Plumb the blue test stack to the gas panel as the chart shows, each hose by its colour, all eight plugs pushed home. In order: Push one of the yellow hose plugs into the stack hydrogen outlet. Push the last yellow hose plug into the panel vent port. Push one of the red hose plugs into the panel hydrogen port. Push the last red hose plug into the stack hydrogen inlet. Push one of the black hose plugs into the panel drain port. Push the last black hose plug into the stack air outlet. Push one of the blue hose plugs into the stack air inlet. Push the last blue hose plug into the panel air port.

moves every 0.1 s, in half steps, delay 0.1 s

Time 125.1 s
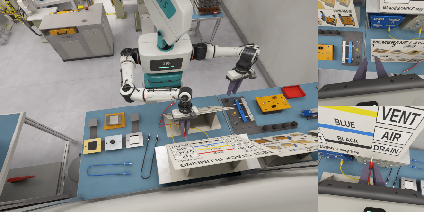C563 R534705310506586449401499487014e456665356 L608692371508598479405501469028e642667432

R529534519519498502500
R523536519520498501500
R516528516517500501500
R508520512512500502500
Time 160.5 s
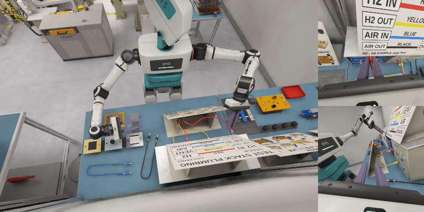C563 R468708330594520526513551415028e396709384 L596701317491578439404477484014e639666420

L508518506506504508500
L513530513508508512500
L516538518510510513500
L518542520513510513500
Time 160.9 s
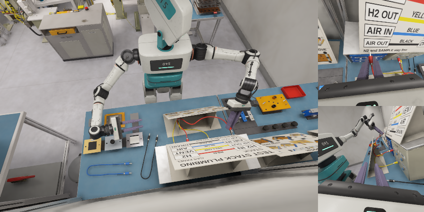C563 R468708330594520526513551415028e396709384 L598706319484580443405472487014e639668422

L519542518514510514500
L519542518514510514500
L517542517511508515500
L514544511511506512500
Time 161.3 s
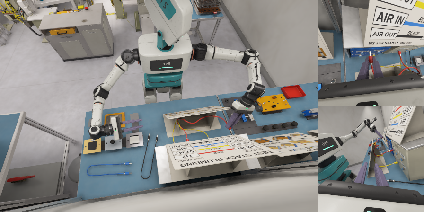C563 R468708330594520526513551415028e396709384 L602715323471583453408462491014e640671425

L511546506511504512500
L506550502511504509500
L506550499509502508500
L505550497509500508500e496504486
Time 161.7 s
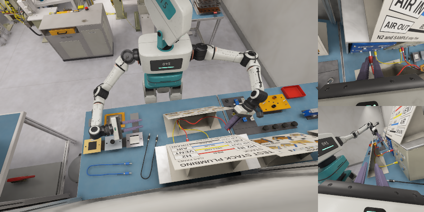C563 R468708330594520526513551415028e396709384 L604725324462584460411455491014e640673424

L504550495508500509500
L504542498506500505500
L503532500505500504500
L501514498
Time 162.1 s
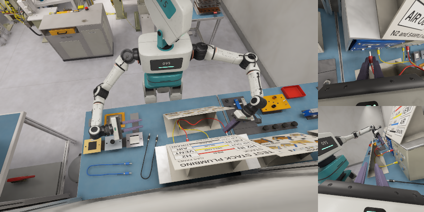C563 R468708330594520526513551415028e396708384 L605735324458584465414451488014e640675421

hold
hold
hold
hold
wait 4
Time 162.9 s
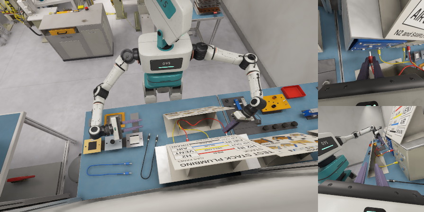C563 R468708330594520526513551415028e396708384 L605736324457583466414451488014e639676421

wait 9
L500498497
L501496493
L501496493
L499498494
L499500494
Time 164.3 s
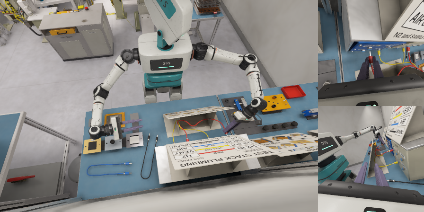C563 R468708330594520526513551415028e396708384 L605736323457583466414450488014e639675420

L501500493
L501500493
L502500491
L502500491
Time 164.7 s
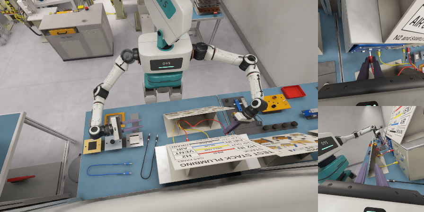C563 R468708330594520526513551415028e396708384 L605736321457583466414450488014e639676418

L502500491
L502500491
L502500491
hold
